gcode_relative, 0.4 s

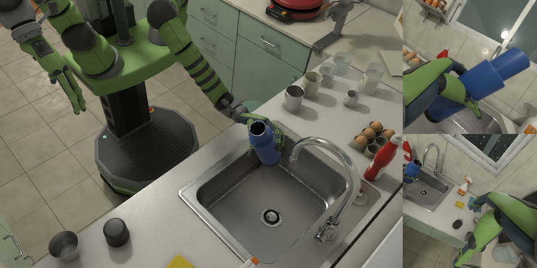R 498 -471 454, 0 0 -100, 100 0 0, 118, tips 15 -28 141, 23 110 144, 6 110 144. L 818 -23 148, 78 -56 -28, -62 -69 -36, 76, tips 15 3 146, 23 -88 144, 6 -88 144. Camera 1202 -651 1046, -48 44 -76, 67 74 1

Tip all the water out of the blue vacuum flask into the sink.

T2 G91 G1 X-0.6 Y15.3 Z-6.3 A9.7 B-0.2 C0.1 S61.1
